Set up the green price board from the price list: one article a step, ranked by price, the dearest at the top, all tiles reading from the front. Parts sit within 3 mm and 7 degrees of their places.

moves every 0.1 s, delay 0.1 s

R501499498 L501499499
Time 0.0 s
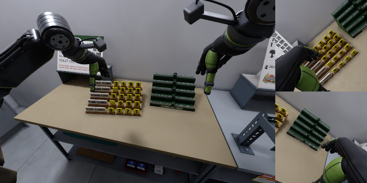C536 R549545323500600500526500596096t515488623i521606624m504606625r487607622l472604602e606520261 L461563348500600499473499404096t515512623i521394624m504394625r487393622l472396602e392552302 E515536

B502502504
B506507514
B511513528
L497500501 B517520542
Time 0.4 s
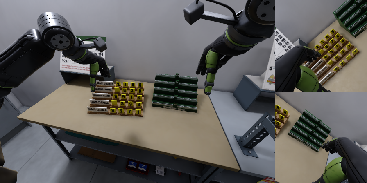C536 R549545323500600500526500596096t515488623i521606624m504606625r487607622l472604602e605520262 L461563349500600500473499404096t515512623i521394624m504394625r487393622l472396602e391552303 E515536

B522526553
B526531563
B528534570
B529536574
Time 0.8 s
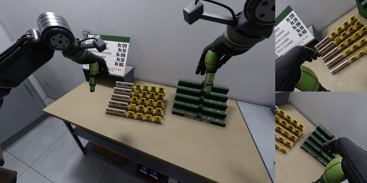C536 R549545323500600500526500596096t515488623i521606624m504606625r487607622l472604602e608520256 L461563349500600499473499404096t515512623i521394624m504394625r487393622l472396602e394552303 E515536

R499498497 B529537575
B528536574
B527534569
B525530563
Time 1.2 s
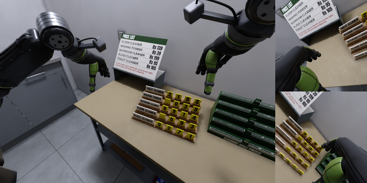C536 R549545322500600500526500596096t515488623i521606624m504606625r487607622l472604602e608520255 L461563348500600499473499404096t515512623i521394624m504394625r487393622l472396602e395551302 E515536

B521525553
B516519541
B512514528
B506506513
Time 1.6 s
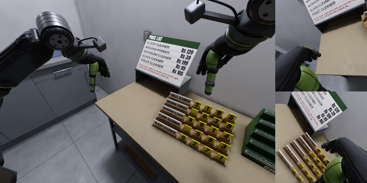C536 R550545322500600500526500596096t515488623i521606624m504606625r487607622l472604602e608520258 L461563348500600499473499404096t515512623i521394624m504394625r487393622l472396602e394551301 E515536

hold
hold
hold
hold
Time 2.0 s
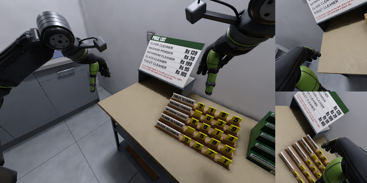C536 R550545322500600500527500596096t515488623i521606624m504606625r487607622l472604602e607520260 L462563348500600500473499404096t515512623i521394624m504394625r487393622l472396602e392551302 E515536

hold
hold
hold
hold
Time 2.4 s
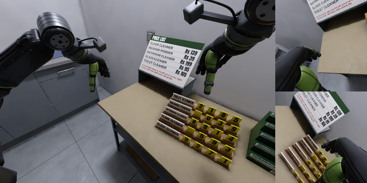C536 R549545323500600500526500596096t515488623i521606624m504606625r487607622l472604602e606520261 L461563348500600499473499404096t515512623i521394624m504394625r487393622l472396602e392552302 E515536

hold
E489501
E464503
E430505
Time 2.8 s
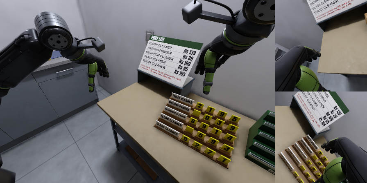C536 R547545324500600500524500597096t515488623i521606624m504606625r487607622l472604602e605520263 L458563347500600499475499403096t515512623i521394624m504394625r487393622l472396602e390552300 E514536

E398507
L501499499 E376509
E367510
E375509
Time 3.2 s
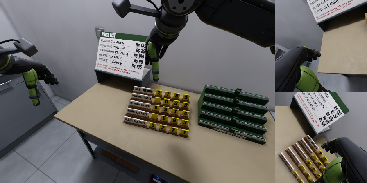C538 R503544335500600500482500598096t515488623i521606624m504606625r487607622l472604602e581519304 L413562321500600499517499401096t515512623i521394624m504394625r487393622l472396602e370551249 E490538

E397508
E433505
hold
hold
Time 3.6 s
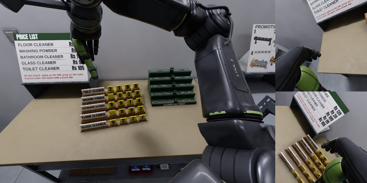C540 R459544328500600500444500583096t515488623i521606624m504606625r487607622l472604602e543518331 L382561277500600499556499417096t515512623i521394624m504394625r487393622l472396602e372550195 E466540

hold
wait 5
Ri501500500r500487501l500497502
Ri502500500m501500500r500460494l502476507
Rm502500500r502439468l506444494
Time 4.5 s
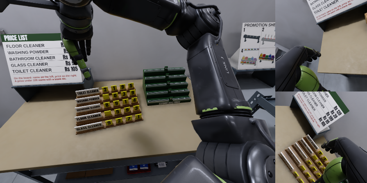C540 R456543327500600500442500581096t515488623i521606624m504606625r487604622l472604603e540518332 L381561274500600499558499419096t515512623i521394624m504394625r487393622l472396602e373550191 E464540

Ri502500500m502500500r503448451l507439465
Rr502475452l504461454
Rr501495473l502490464
Rl500500488
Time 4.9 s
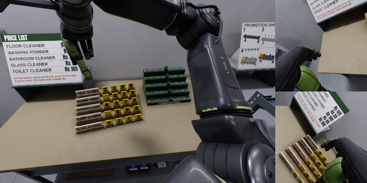C540 R456543327500600500442500581096t515488623i524605624m506606625r490540576l479538575e540518332 L381561274500600499558499419096t515512623i521394624m504394625r487393622l472396602e373550191 E464540

Rt500502501i500497501m500498500l501501494
R501501500t500512501i500485501m500488500
R501503501500501500500
R500506503t500513501i500489500m500488500
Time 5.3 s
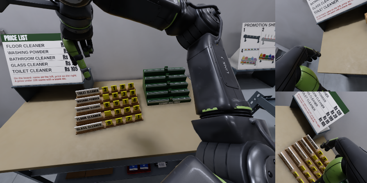C540 R456544327500600500442500581095t515491624i524600626m506603625r490540566l479539560e540519332 L381561274500600499558499419096t515512623i521394624m504394625r487393622l472396602e373550191 E464540

R500508504500502500500t500512500i500490500m500488500
R500511505500503500500t500513500i500489500m500488500
R500514506500503500500t500511500i500489500m500488500
R500517507500503500500t500511500i500489500m500488500
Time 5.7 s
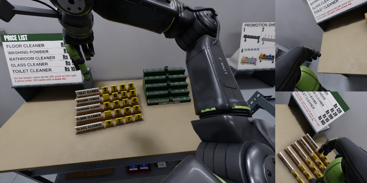C540 R456547328500600500444500583066t515506625i524586626m506588625r490540566l479539559e539520333 L381561274500600499558499419096t515512623i521394624m504394625r487393622l472396602e373550191 E464540

R501519508500504500500t500510500i500488500m500488500
R501522509500505500500t500509500i500487500m500488500
R501524510500505500500t500509500i500493500m500488500
R502527511500505499500t500510500i500494500m500495500
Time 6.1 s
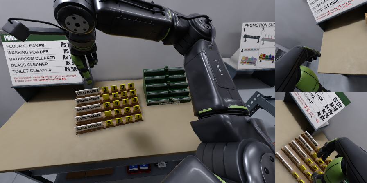C540 R455556332501600500449500586035t515520625i524569626m506572625r490540566l479539559e539524335 L381561274500600499558499419096t515512623i521394624m504394625r487393622l472396602e373550191 E464540

R503530512501506499500t500504500m500495500e500510504
R505533512501507498500t500504500
R507534513502508496500t500502499i500497499m500497499
R510536515503507495500t500501500i500499500m500499500
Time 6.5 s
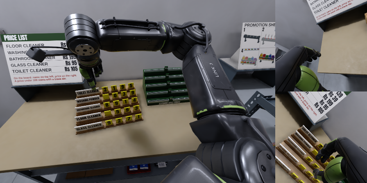C540 R456569337503600500457501590021t515528625i524564626m506564626r490540566l479539559e539529337 L381561274500600499558499419096t515512623i521394624m504394625r487393622l472396602e373550191 E464540

R513536516505504494500t500503499i500498499m500498499
R516534516505503493500t500507498i499497499m500497499r500500498l500500499
R518530516504503494500t500502500i500501500m501500500r500500499l500500501e504510503
R519527515504504495500m500501501r500500501l500500501e507509503
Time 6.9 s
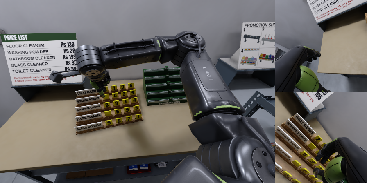C540 R461584344512599506464499593015t515531624i524561625m506561625r490540566l479539559e539535339 L381561274500600499558499419096t515512623i521394624m504394625r487393622l472396602e373550191 E464540

R519525514504504495500m500502501r500500501l500500501e506509503
R519523513503503495500
R519521512502503495500t500499500
R518519510502503496500
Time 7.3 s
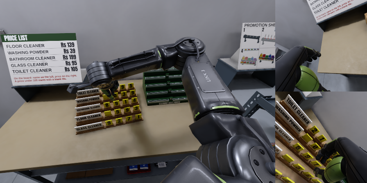C540 R468595350519598509468497595016t515531624i524563625m506563625r490540566l478539560e541539340 L381562274500600499558499419096t515512623i521394624m504394625r487393622l472396602e373550191 E464540

R517517508503503496500
R515514507503502497500
R514513507502502497500
R513512506501502497500
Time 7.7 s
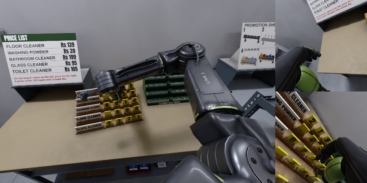C540 R476604355526596512472495596017t515531624i524563625m506563625r490540566l478539560e544543341 L381562274500600499558499419096t515512623i521394624m504394625r487393622l472396602e373550191 E464540

R512510504501502497500
R510507503502501498500
R509506503502501499500
R507505502501501499500
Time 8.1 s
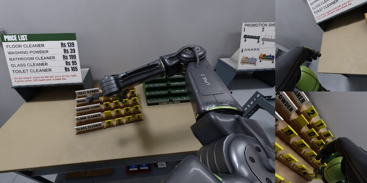C540 R480608357530595513475495597017t515531624i524563625m506563625r490540566l478539560e546545341 L381562274500600499558499419096t515512623i521394624m504394625r487393622l472396602e373550191 E464540

R506504501
R504501501500500499500
hold
hold
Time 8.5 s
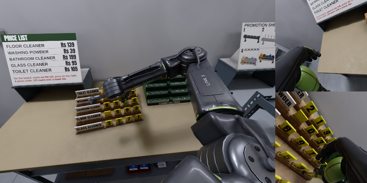C540 R483610358531594514475494597017t515531624i524563625m506563625r490540566l478539560e547546341 L381562274500600499558499419096t515512623i521394624m504394625r487393622l472396602e373550191 E464540

hold
hold
R501499499
R501498499
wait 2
R501499499
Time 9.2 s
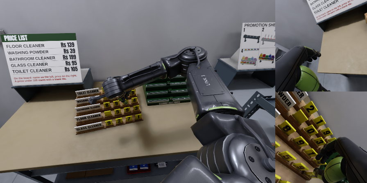C540 R483610358532594514475494597017t515531624i524563625m506563625r490540566l478539560e547546341 L381562274500600499558499419096t515512623i521394624m504394625r487393622l472396602e373550191 E464540

hold
R501500499e500498500
R502504499e499499500
R502509500
R502514500501500500500
R502518500
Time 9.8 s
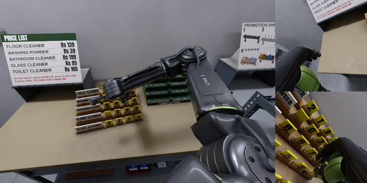C540 R483611358532594514475494597017t515531624i524563625m506563625r490540566l478539560e547546342 L381562274500600499558499419096t515512623i521394624m504394625r487393622l472396602e373550191 E464540

R502520500
R502520500
R502518499
R501515499
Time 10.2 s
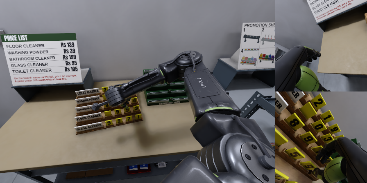C540 R483621359532594514475493597017t515531624i524563625m506563625r490540566l478539560e546551342 L381562274500600499558499419096t515512623i521394624m504394625r487393622l472396602e373550191 E464540

R501510499
R501505500t500504500i500495500m500495500e498501500
R501502500e498497500
Rt500504500i500495500m500495500e499499500
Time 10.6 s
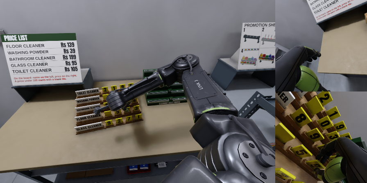C540 R484625359532594514475493597016t515531624i524562625m506562626r490540566l478539560e545553342 L381562274500600499558499419096t515512623i521394624m504394625r487393622l472396602e373550191 E464540

Rt500504500i500494500m500494500
Rt500504500i500495500m500495500
Rt500504500i500494500m500494500
Rt500501500m500498500
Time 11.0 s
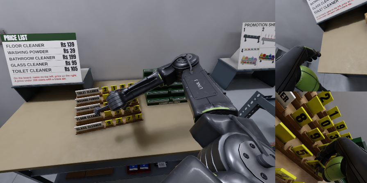C540 R484626359532594515475493597005t515536624i524556626m506556626r490540566l478539560e544553342 L381561274500600499558499419096t515512623i521394624m504394625r487393622l472396602e373550191 E464540

Rt500504498i499497498m500498498r500500499l501500499
Rt501509497i498497498m500497497r500500497l501500497
Rt501511496i499497498m500496497
R501496499r500500497l501500497
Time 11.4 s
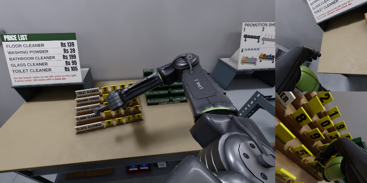C540 R483625359532594515475493597002t515537624i524553625m506553625r490540565l479539559e545553342 L381561274500600499558499419096t515512623i521394624m504394625r487393622l472396602e373550191 E464540

R501486499t501509497i499495498r500500497l501500497
R503474501
R509464505r500500497l500500498
R521461510500501500500r500500497l500500498e528481495
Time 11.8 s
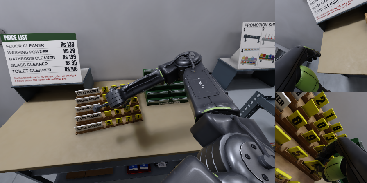C540 R484620359532594515475493597001t515538624i524553625m507553625r490540561l479539555e546550342 L381561274500600499558499419096t515512623i521394624m504394625r487393622l472396602e373550191 E464540

R540466517500502500500e546486491
R555477522499502500500r500501497l500501498e559495485
R563489523499502500500e565504479
R566498522500502500500e564511474
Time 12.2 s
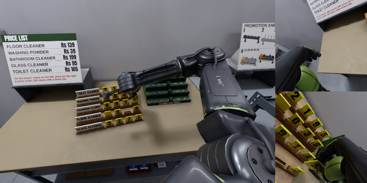C540 R499607365532594514477494597001t515538624i524553625m507553625r490540558l479539553e565545338 L381562274501600500558499419096t515512623i521394624m504394625r487393622l472396602e373550191 E464540

R566502521501502500500r499501499l500501499
R566505520500502500500
R567507519500503499500
R568506518r500502499l500501499
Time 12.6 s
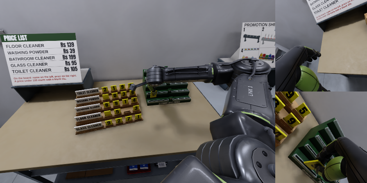C540 R526607375532594512480494598001t515538624i524553625m507553625r490541557l478541552e590552325 L381561274500600499558499419096t515512623i521394624m504394625r487393622l472396602e373550191 E464540

R568507517500502500500
R566507516500503500500
R562506515501503500500
R556505514501502500500e516514472
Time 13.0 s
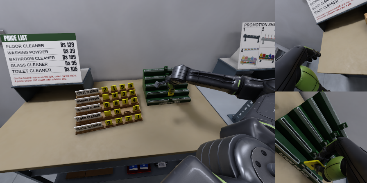C540 R555611382532594511484494599001t515538624i524553625m507553625r490543556l478542551e606560308 L380561274500600499558499419096t515512623i521394624m504394625r487393622l472396602e373550191 E464540

R548504511500502500500e511512479
R540503509e507508485
R533502507501501499500e505504489
R525502506501501499500e504504491
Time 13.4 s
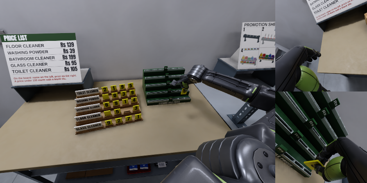C540 R576613388532594510486495599001t515538624i524553625m507553625r490543556l478542551e611565298 L380561274500600499558499419096t515512623i521394624m504394625r487393622l472396602e373550191 E464540

R517502504
R510501502500501500500
hold
R500499499
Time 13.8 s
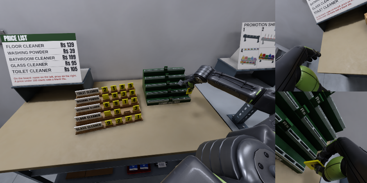C540 R585615390533594510488494599001t515538624i524553625m507553625r490543556l478542551e612566296 L380561274500600499558499419096t515512623i521394624m504394625r487393622l472396602e373550191 E464540

hold
hold
hold
Ri499496499
R499499499
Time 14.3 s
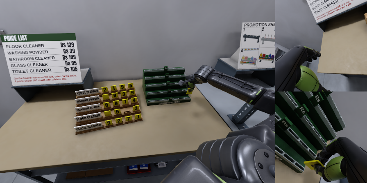C540 R585615390533594510488494599001t515538624i524553625m507553625r490543556l478542551e612566296 L380561274500600499558499419096t515512623i521394624m504394625r487393622l472396602e373550191 E464540

hold
R499498499
R499498499
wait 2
R500502499500499501500
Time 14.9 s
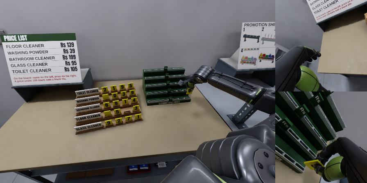C540 R585615390533594510488494599001t515538624i524554626m507553625r490543556l478542551e612566296 L380561274500600499558499419096t515512623i521394624m504394625r487393622l472396602e373550191 E464540

R501507498501498502500
R502510498501498502500
R501508498500498502500
R501506499500498501500
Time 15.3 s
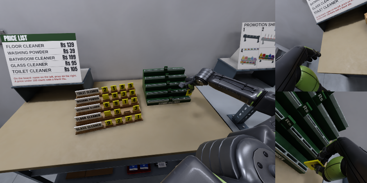C540 R585618390530595511486493599001t515538624i524554626m507553625r490543556l478542551e612566295 L380561274500600499558499419096t515512623i521394624m504394625r487393622l472396602e373550191 E464540

R500504499
R499502499
hold
hold
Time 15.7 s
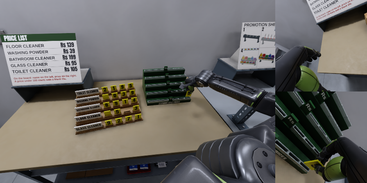C540 R585620390530595511484493599001t515538624i524554626m507553625r490543556l478542551e613566295 L380561274500600499558499419096t515512623i521394624m504394625r487393622l472396602e373550191 E464540

R500498499
R500500499
R500502499500500501500
R500503499
R500504499
R500505499
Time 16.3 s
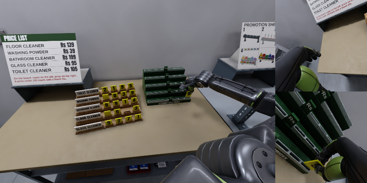C540 R585622390529595511484493599001t515538624i524554626m507553625r490543556l478542551e613566295 L380561274500600499558499419096t515512623i521394624m504394625r487393622l472396602e373550191 E464540

R500505499
R500504499
R499504499
R499504499
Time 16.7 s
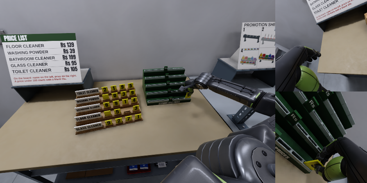C540 R585624390529595511484493599001t515538624i524554626m507553625r490543556l478542551e613566295 L380561274500600499558499419096t515512623i521394624m504394625r487393622l472396602e373550191 E464540

R500504499
R500504499
R500502499
hold
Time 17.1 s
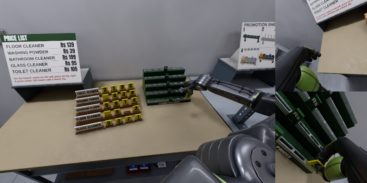C540 R585627390529595511484493599001t515538624i524554626m507553625r490543556l478542551e612566296 L380561274500600499558499419096t515512623i521394624m504394625r487393622l472396602e373550191 E464540

hold
Rt500504499i500498499m500498499
R500498498t499500500i500499500m500499500
Rt500498500i500502500m500502500
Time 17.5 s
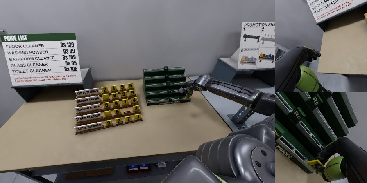C540 R585627390529595511484493599001t515538624i524554626m507554625r490543556l478542551e612566296 L380561274500600499558499419096t515512623i521394624m504394625r487393622l472396602e373550191 E464540

R500496498t500496500i500504500m500504500
R499487499i500505500m500505500
R496479498i500506500m500505500r500500501l500500501
R481480493r500498504l500498504e499501502
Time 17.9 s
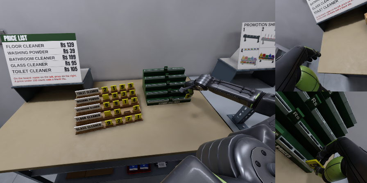C540 R585625390529595511484493599008t515534624i524557626m507557625r490543556l478542551e613566295 L380561274500600499558499419096t515512623i521394624m504394625r487393622l472396602e373550191 E464540

R464483488500499500500t500498500i500504500m500504500r500499503l500499503e496501508
R448486483r500498506l501498505e493497515
R440489480500499499500r500499505l501500503e490491522
R437493479500499499500r500500504l500500503e485486530
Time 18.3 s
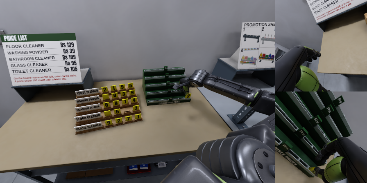C540 R571617385529595512483493598015t515532624i524562626m507562625r490541560l478540554e611566298 L380561274500600499558499419096t515512623i521394624m504394625r487393622l472396602e372550191 E464540

R436495478r500500502l500500502
R435497478499498500500r500500502
R436500478
R437502478500498499500r500500502l501500501e457479544
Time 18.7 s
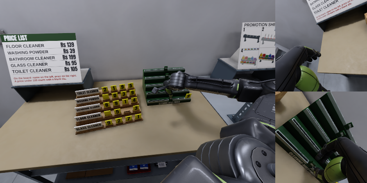C540 R544615376530595512481493598016t515531624i524563626m507563625r490540564l478540558e603559312 L380561274500600499558499419096t515512623i521394624m504394625r487393622l472396602e373550191 E464540

R439503479500497499500e452479542
R443502482500497499500e448483537
R448502483l500499501e449488531
R456500486500498500500e456491522
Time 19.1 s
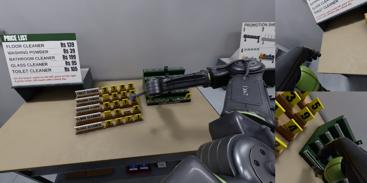C540 R518617368531594514478493597016t515531624i524563626m507563625r490540566l479540559e583551330 L380561274500600499558499419096t515512623i521394624m504394625r487393622l472396602e373550191 E464540

R462499489500498500500
R470499491
R476498493500499500500
R484500495
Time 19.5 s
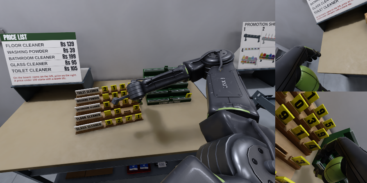C540 R502616363531594514476493597016t515531624i524563626m507563625r490540566l479539560e566547338 L381560274500600500558499419096t515512623i521394624m504394625r487393622l472396602e373550191 E464540

R490501497
R496501498
hold
R501499500
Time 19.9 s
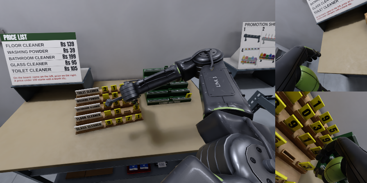C540 R497617362531594515475493597016t515531624i524563626m507563625r490540566l478539560e560547339 L381561274500600499558499419096t515512623i521394624m504394625r487393622l472396602e373550191 E464540

hold
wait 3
R502499500
hold
hold
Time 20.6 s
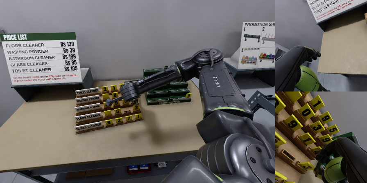C540 R497617362531594515475493597016t515531624i524563626m507563625r490540566l478539560e560547339 L381561274500600499558499419096t515512623i521394624m504394625r487393622l472396602e373550191 E464540

hold
R501505499
R501511498
R501515498
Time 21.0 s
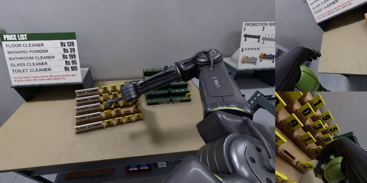C540 R497619362531594514475493597016t515531624i524563626m507563625r490540566l478539560e560548339 L381561274500600499558499419096t515512623i521394624m504394625r487393622l472396602e373550191 E464540

R501515499
R501512499e497502502
R501507499t500504500i500494499m499495500
R500503499
